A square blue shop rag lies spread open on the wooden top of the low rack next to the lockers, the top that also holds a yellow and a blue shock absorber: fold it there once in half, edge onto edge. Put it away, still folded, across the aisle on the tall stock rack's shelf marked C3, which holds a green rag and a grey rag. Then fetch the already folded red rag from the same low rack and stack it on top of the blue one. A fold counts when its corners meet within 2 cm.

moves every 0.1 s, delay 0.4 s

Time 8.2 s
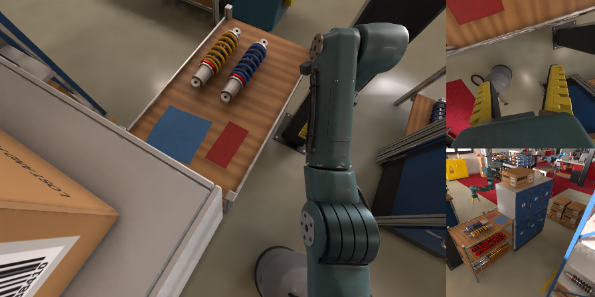C569 R561614318500600500551500586092e544580249

hold
R500499500
R500496500e500496500
R500492500e500492500
R500488500e500487500
R500485500e500484500
R500481500e500481500
R500477500e500479501
R500474500e500478501
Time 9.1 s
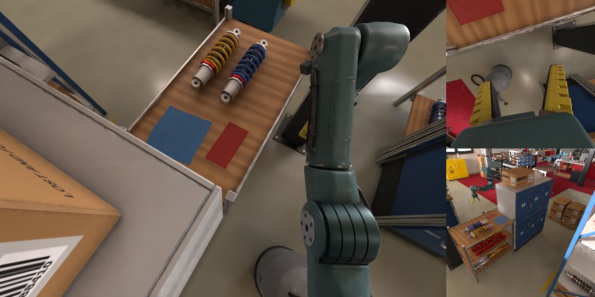C569 R561614318500600500551500586092e544579249

R500477500e500479501
R500480500e500480500
R500481500e500480500
R500480500e500480500
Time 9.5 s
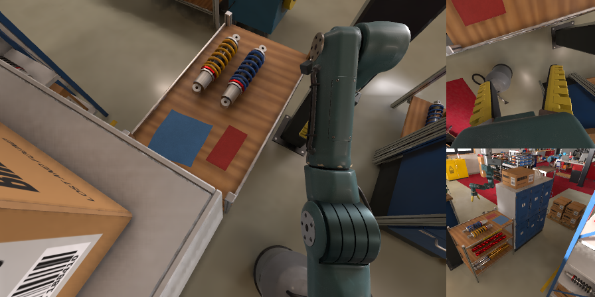C569 R562613318500600500551500586092e544578249

R500481500e500481500
R500482500e500481500
R500480500e500480500
R500480500e500480500
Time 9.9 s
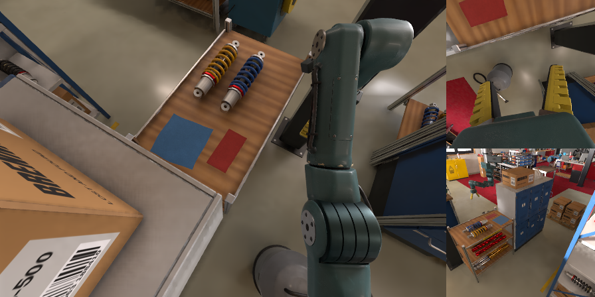C569 R562613318500600500550500586092e544578249

R500481500e500481500
R500481500e500482500
R500482500e500482500
R500482500e500482500
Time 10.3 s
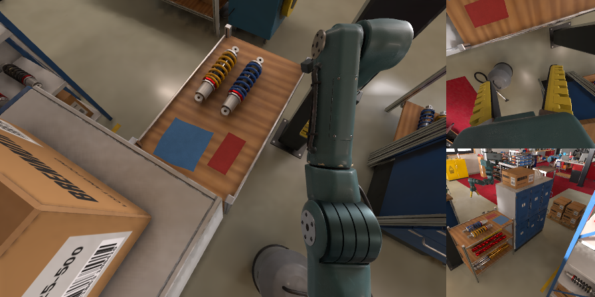C569 R562613318500600500550500586092e544579249

R500483500e500483500
R500484500e500484500
R500485500e500484500
R500483500e500483500
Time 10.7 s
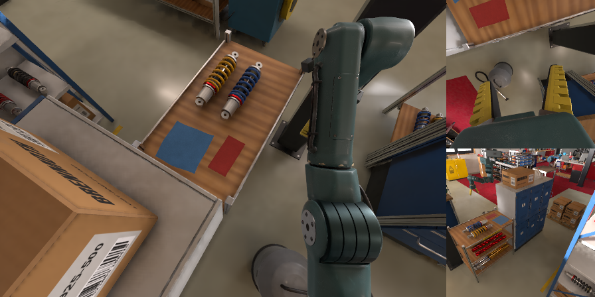C569 R562612318500600500551500586092e544579249

R500483500e500483500
R500484500e500484500
R500485500e500485500
R500485500e500485500
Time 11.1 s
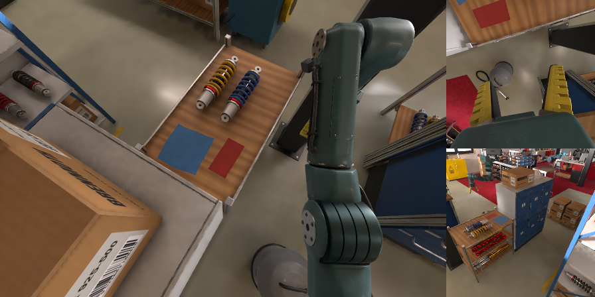C569 R562613318500600500550500586092e544578249

R500485500e500485500
R500485500e500485500
R500484500e500485500
R500485500e500485500
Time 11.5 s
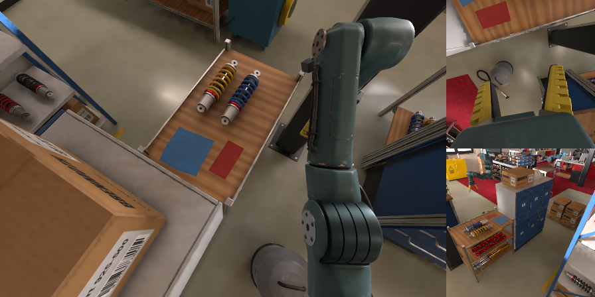C569 R562612318500600500551500586092e544578249

R500486500e500485500
R500485500e500485500
R500486500e499485500
R500484500e499484500
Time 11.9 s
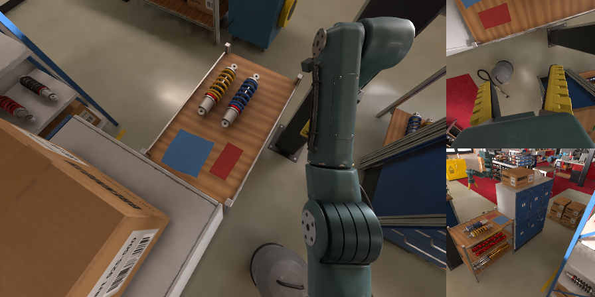C569 R562612318500600500551500586092e544577249

R500484500e499484500
R500484501e499484500
R500485500e499485500
R500485500e499486500
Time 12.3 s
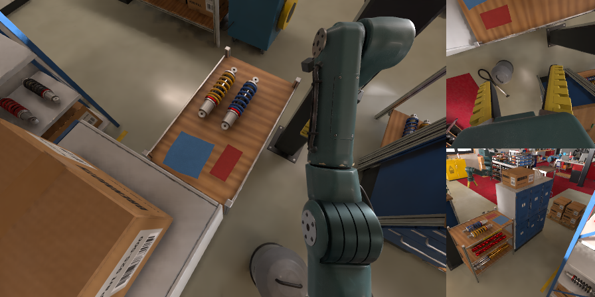C569 R562612318500600500550500586092e544578249

R500487500e499487500
R500487500e499487500
R500487500e499487499
R500487500e499487499
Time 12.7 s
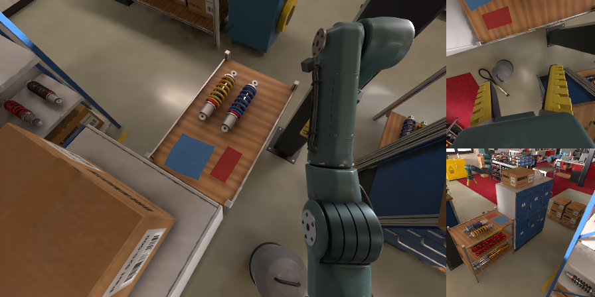C569 R562612318500600500550500586092e544577249

R500490500e499488499
R500493500e499489498
Re500495499
Re499499499
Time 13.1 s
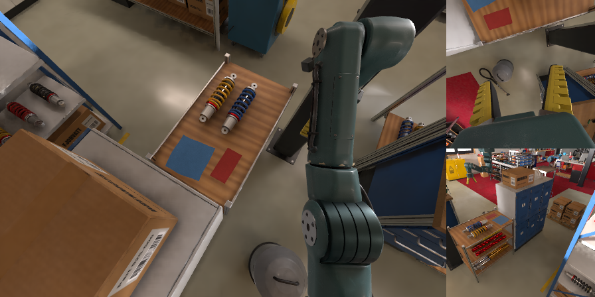C569 R562612318500600500550500586092e544577249

Re499500500
hold
hold
R496501508
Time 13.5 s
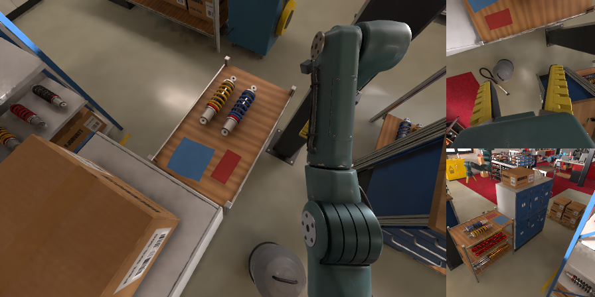C569 R562614318500600500550500586092e544579249

R492502518
R489504529500501500500
R486507536
R481508541501501500500
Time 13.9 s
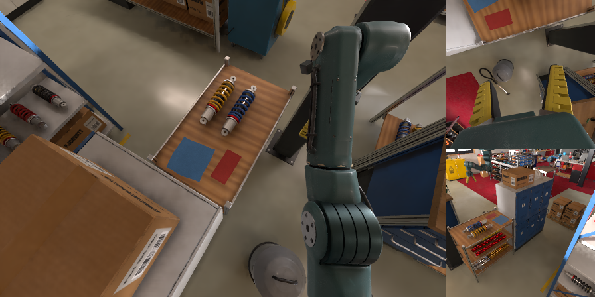C569 R561614318500600500551500586092e544578250

R477509543501502500500
R475509544
R475507543501501500500
R477507538501501500500
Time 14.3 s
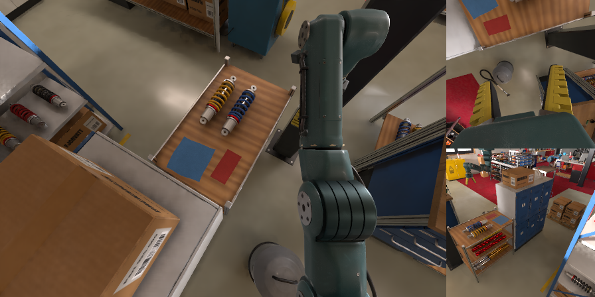C569 R556616331500600499551501586092e542575262

R480507531502501500500
R483505522502501500500
R488502516
R494501509
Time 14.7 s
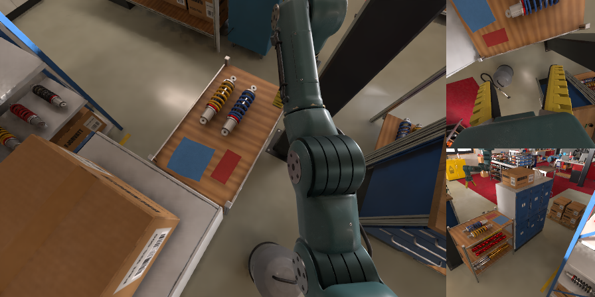C569 R546620349500600499553501585092e537566278

R498500503
hold
hold
hold
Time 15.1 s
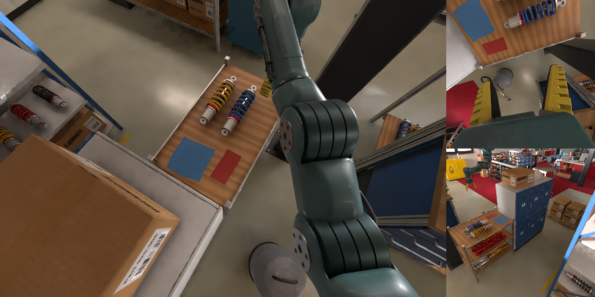C569 R539622358500600499554500584092e534562284

hold
B506500494
B516500482
R499500501 B528500469
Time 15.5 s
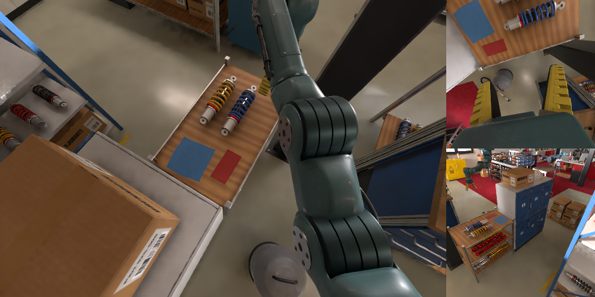C569 R539622358500600500554500584092e534562283

B539501458
B549503448
B556505440
B561507434
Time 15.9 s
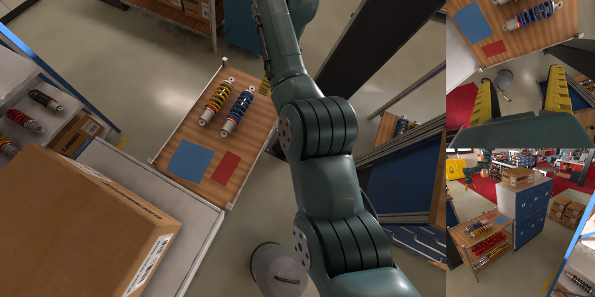C569 R539622358500600500554500584092e534562282

B564511431
B564515430
B561517432
B556519436
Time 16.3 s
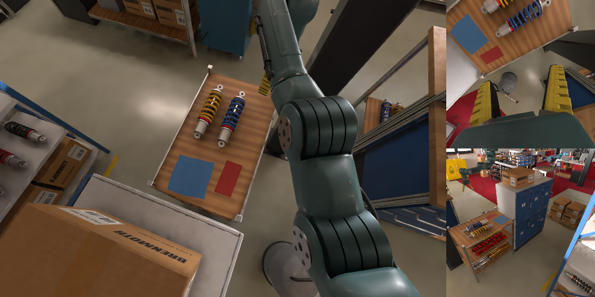C569 R539622358500600500554500584092e534562284

B549520442
B541518450
B532516461
B521512473
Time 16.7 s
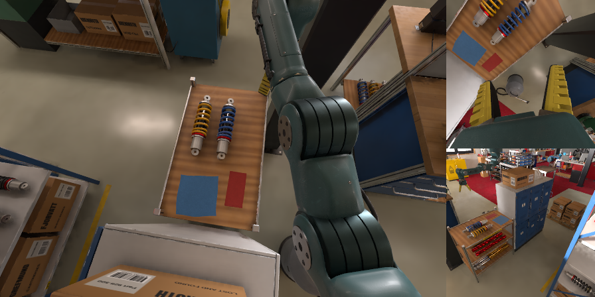C569 R539622358500600500554500584092e534562284

B511506485
B505503494
B506504496
B513508493
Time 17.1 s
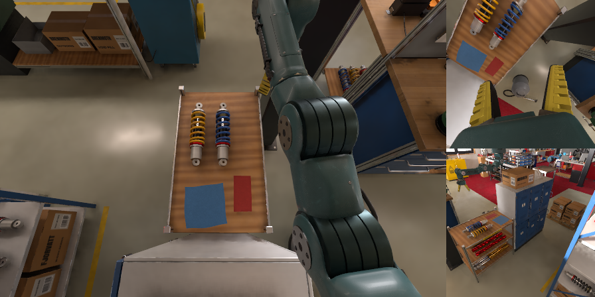C569 R539622358500600500554500584092e534562284

B522514487
B530519482
B536524478
B541528475
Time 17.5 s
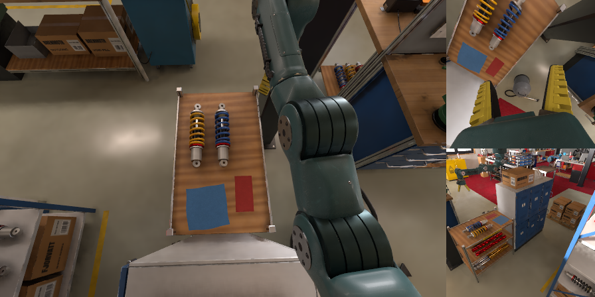C569 R539622358500600500554500584092e534562284

B546532472
B550536469
B552540467
B553543465
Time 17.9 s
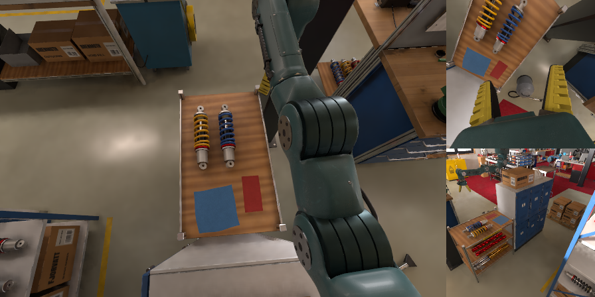C569 R539622358500600500554500584092e534562284

B553545464
B552547464
B550548465
B548547466
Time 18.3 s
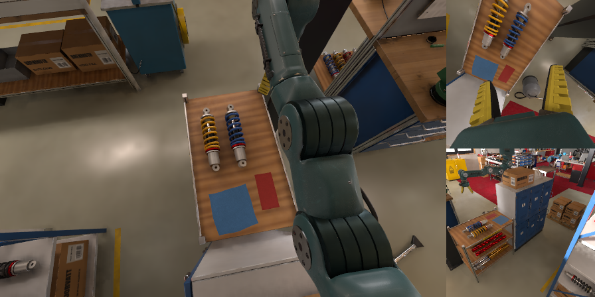C569 R539622358500600500554500584092e534562284

B544546468
B539544470
B535541473
B530536476
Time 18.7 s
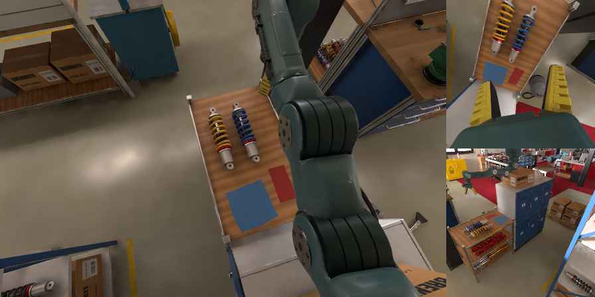C569 R539622358500600500554500584092e534562284

B525531479
B519526483
B514519488
B509512493
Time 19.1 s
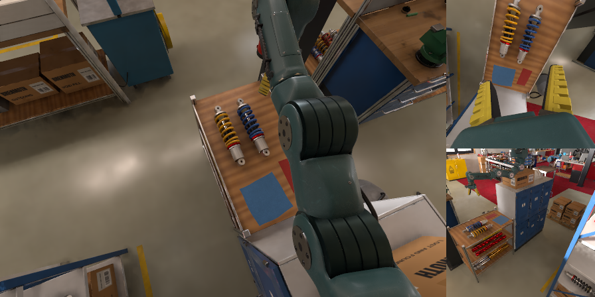C569 R539622358500600500554500584092e534562284

B503505496
B503505492
B508511481
B514520466
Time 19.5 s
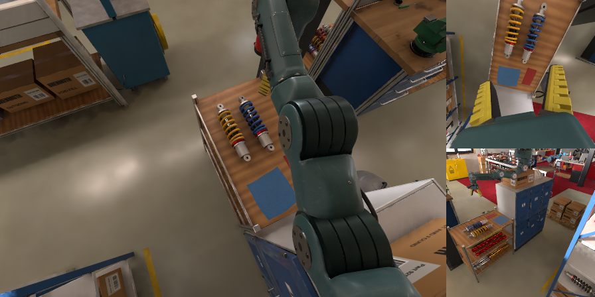C569 R539622358500600500554500584092e534562284

B519529453
B523536442
B524543434
B524548429
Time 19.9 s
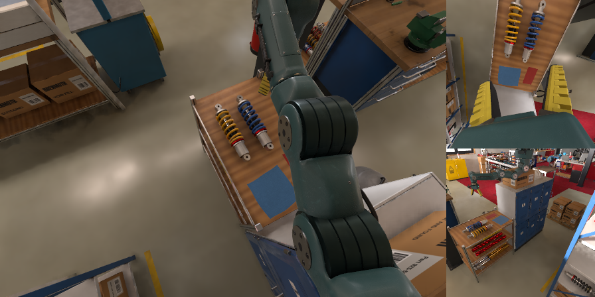C569 R539622358500600500554500584092e534562284

B523550426
B520551426
B515550429
B512546435
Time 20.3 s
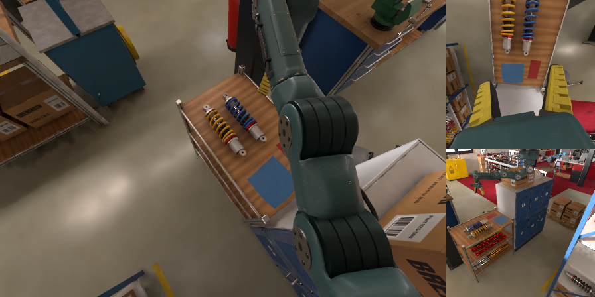C569 R539622358500600500554500584092e534562285

B509540444
B505532455
B502523467
B501513480
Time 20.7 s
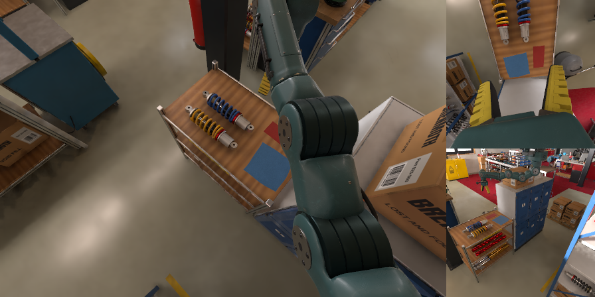C569 R539622358500600500554500584092e534562284

hold
hold
hold
hold
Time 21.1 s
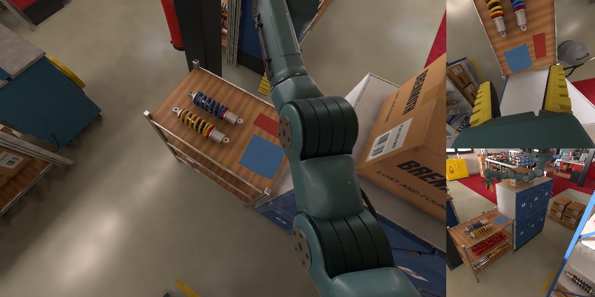C569 R539622358500600500554500584092e534562284

hold
hold
R500503500
R500507500e500507500
R500511500e500512500
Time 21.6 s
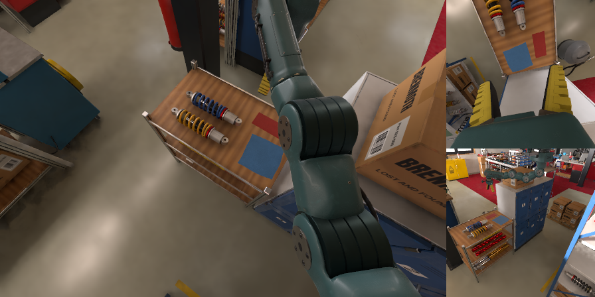C569 R539622358500600500554500584092e534562284

R500514500e500515500
R500516500e500517500
R500520500e500519500
R500523500e500521500
R500524500e500521500
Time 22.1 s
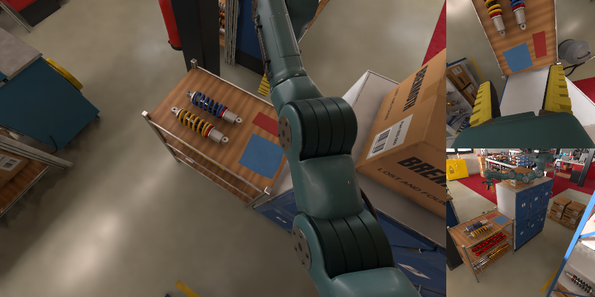C569 R539622358500600500554500584092e534563284

R500521500e500520500
R500519500e500519500
R500517500e500518500
R500517500e500517500
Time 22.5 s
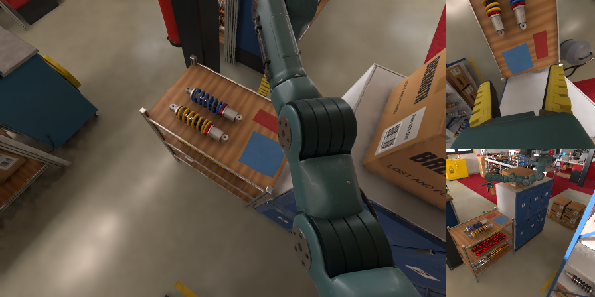C569 R539623358500600500554500584092e534564284

R500517500e500517500
R500516500e500516500
R500514500e500515500
R500514500e500515500
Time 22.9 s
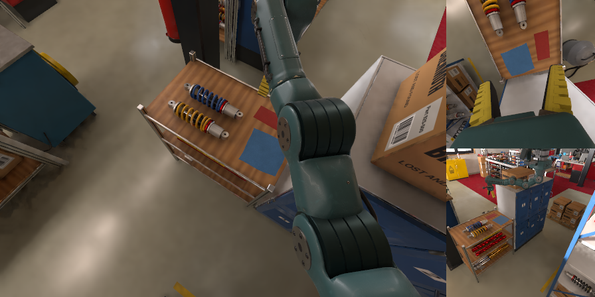C569 R539624358500600500554500584092e534563284

R500515500e500515500
R500515500e500515500
R500515500e500515501
R500516500e500515501
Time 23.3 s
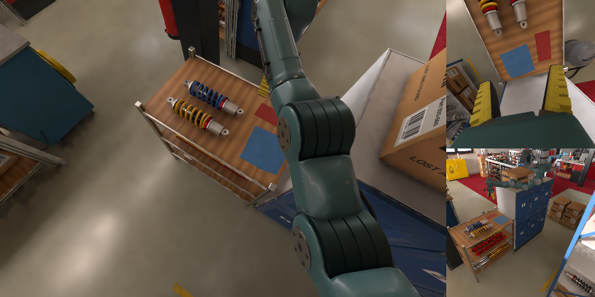C569 R539624358500600500554500584092e534564284

R500514500e500515500
R500513500e500515500
R500515500e500515500
R500515500e500514501
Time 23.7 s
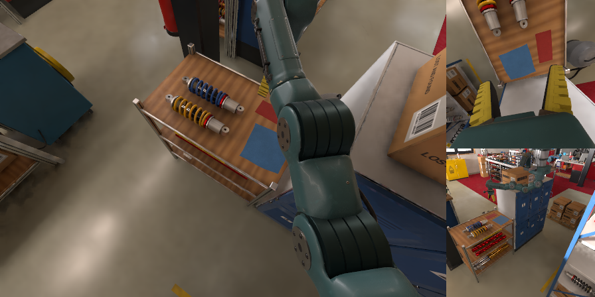C569 R539624358500600500554500584092e534563284

R500514500e500514501
R500514500e500515500
R500516500e500515500
R500514500e500514500
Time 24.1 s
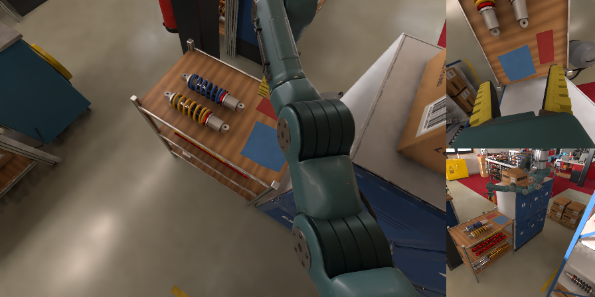C569 R539624358500600500554500584092e534564284

R500512500e500513500
R500513500e500513500
R500514500e500513500
R500513500e500512500
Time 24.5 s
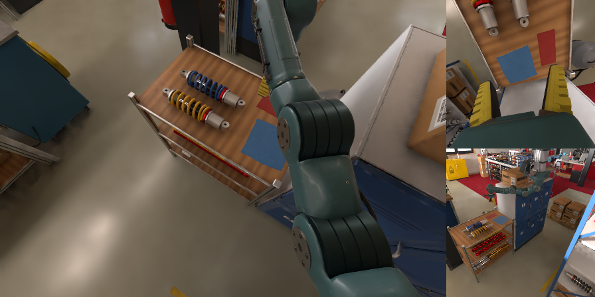C569 R539624358500600500554500584092e534564284

R500512500e500512500
R500511500e500512500
R500511500e500512500
R500512500e500512500
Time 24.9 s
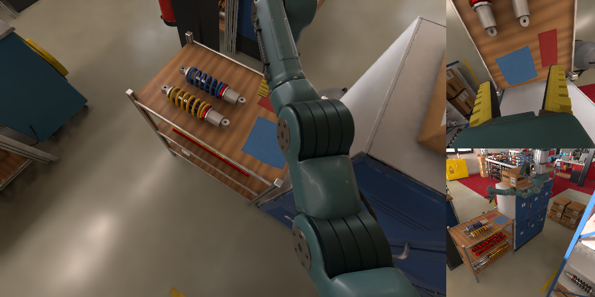C569 R539625358500600500554500584092e534564284

R500513500e500512500
R500512500e500511500
R500511500e500510500
R500509500e500509500
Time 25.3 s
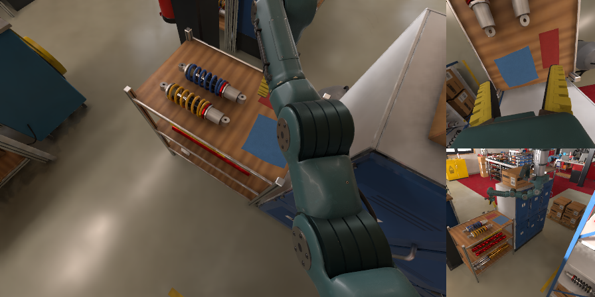C569 R539624358500600500554500584092e534564284

R500508500e500509500
R500508500e500509500
R500509500e500509500
R500509500e500509500
